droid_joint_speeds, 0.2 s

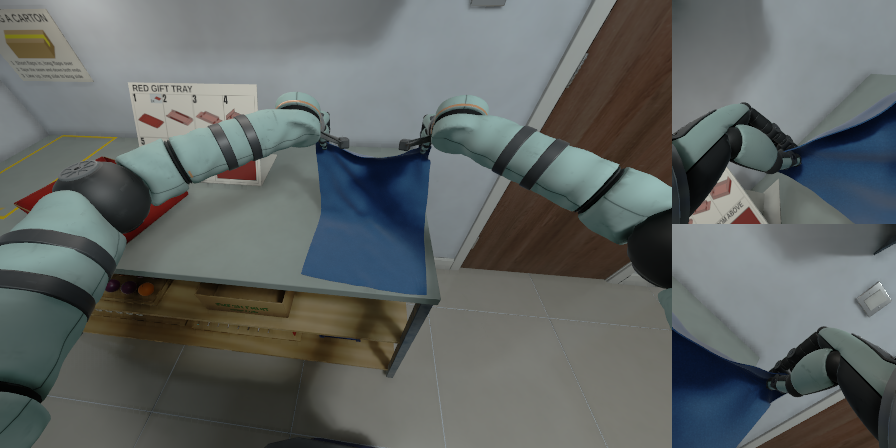R joints 89 40 -63 71 53 -68 81, 749 -111 990, 38 0 -93, 93 0 38, 0, tips 13 30 106, 18 40 105, 3 39 106. L joints 90 43 -67 74 55 -67 83, 746 125 990, 38 0 -92, -92 0 -38, 0, tips 13 -30 105, 18 -42 105, 4 -42 106. Torso joints 194. Base. Head 8 36. Camera 180 12 1312, 67 11 -73, 14 -99 -3

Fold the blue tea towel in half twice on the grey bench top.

[0.00, 0.00, 0.00, 0.00, 0.00, 0.00, 0.00, 1.00, 0.000, 0.000, 0.000, 0.000, 0.000, 0.000, 0.000, 0.000, 0.000, 0.00, 0.00, 0.00, 0.00, 0.00, 0.00, 0.00, 1.00, 0.000, 0.000, 0.000, 0.000, 0.000, 0.000, 0.000, 0.000, 0.000, 0.000, 0.000, 0.000, 0.00, 0.00, 0.00]
